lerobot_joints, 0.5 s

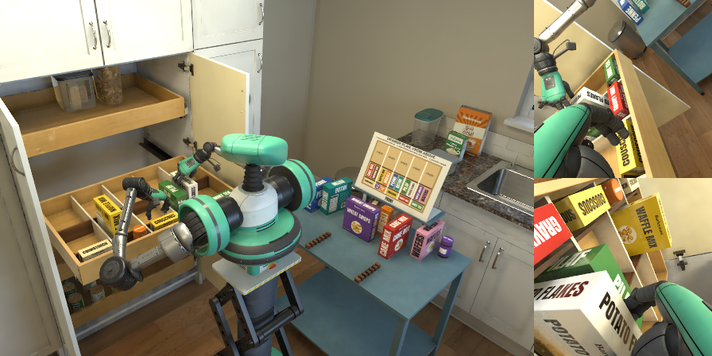R joints 60 25 -43 65 77 -66 -80, 649 -115 1063, 49 1 -87, -1 100 0, 44, tips 16 18 124, 24 78 125, 7 77 125, -10 43 56, -22 42 51. L joints 31 54 -17 126 85 -85 -35, 390 171 1134, 20 4 -98, -17 98 1, 57, tips 15 -10 124, 23 -83 125, 6 -83 125, -10 -40 66, -22 -39 60. Torso joints 379. Base. Camera -945 832 2153, 63 -59 -50, -67 -74 4
{"right_j1.pos": 60.2, "right_j2.pos": 25.0, "right_j3.pos": -43.0, "right_j4.pos": 65.0, "right_j5.pos": 76.5, "right_j6.pos": -65.9, "right_j7.pos": -80.3, "right_grip.pos": 46, "right_thumb_x.pos": 16.4, "right_thumb_y.pos": 17.9, "right_thumb_z.pos": 124.3, "right_index_x.pos": 23.9, "right_index_y.pos": 77.5, "right_index_z.pos": 125.1, "right_middle_x.pos": 6.7, "right_middle_y.pos": 77.3, "right_middle_z.pos": 125.0, "right_ring_x.pos": -10.3, "right_ring_y.pos": 42.7, "right_ring_z.pos": 56.1, "right_little_x.pos": -22.0, "right_little_y.pos": 41.6, "right_little_z.pos": 50.8, "left_j1.pos": 31.3, "left_j2.pos": 54.2, "left_j3.pos": -16.6, "left_j4.pos": 126.0, "left_j5.pos": 84.8, "left_j6.pos": -85.0, "left_j7.pos": -35.3, "left_grip.pos": 60, "left_thumb_x.pos": 14.7, "left_thumb_y.pos": -10.4, "left_thumb_z.pos": 124.1, "left_index_x.pos": 23.3, "left_index_y.pos": -82.8, "left_index_z.pos": 125.1, "left_middle_x.pos": 5.9, "left_middle_y.pos": -82.6, "left_middle_z.pos": 125.1, "left_ring_x.pos": -10.1, "left_ring_y.pos": -40.0, "left_ring_z.pos": 66.0, "left_little_x.pos": -21.5, "left_little_y.pos": -39.3, "left_little_z.pos": 59.5, "t1.pos": 379.0, "forward.pos": 0.0, "left.pos": 0.0, "turn_left.pos": 0.0}

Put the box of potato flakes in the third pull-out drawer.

{"right_j1.pos": 59.9, "right_j2.pos": 24.8, "right_j3.pos": -43.1, "right_j4.pos": 64.4, "right_j5.pos": 76.5, "right_j6.pos": -65.8, "right_j7.pos": -80.8, "right_grip.pos": 31, "right_thumb_x.pos": 19.3, "right_thumb_y.pos": 59.7, "right_thumb_z.pos": 108.3, "right_index_x.pos": 21.6, "right_index_y.pos": 54.7, "right_index_z.pos": 119.5, "right_middle_x.pos": 5.2, "right_middle_y.pos": 54.7, "right_middle_z.pos": 117.1, "right_ring_x.pos": -10.4, "right_ring_y.pos": 43.0, "right_ring_z.pos": 56.0, "right_little_x.pos": -21.3, "right_little_y.pos": 40.8, "right_little_z.pos": 51.5, "left_j1.pos": 31.4, "left_j2.pos": 54.1, "left_j3.pos": -16.7, "left_j4.pos": 125.8, "left_j5.pos": 84.8, "left_j6.pos": -85.1, "left_j7.pos": -35.4, "left_grip.pos": 59, "left_thumb_x.pos": 15.3, "left_thumb_y.pos": -10.4, "left_thumb_z.pos": 124.0, "left_index_x.pos": 23.3, "left_index_y.pos": -82.6, "left_index_z.pos": 125.1, "left_middle_x.pos": 6.0, "left_middle_y.pos": -83.2, "left_middle_z.pos": 125.1, "left_ring_x.pos": -10.1, "left_ring_y.pos": -40.7, "left_ring_z.pos": 65.9, "left_little_x.pos": -20.9, "left_little_y.pos": -39.4, "left_little_z.pos": 59.0, "t1.pos": 378.9, "forward.pos": 0.0, "left.pos": 0.0, "turn_left.pos": 0.0}
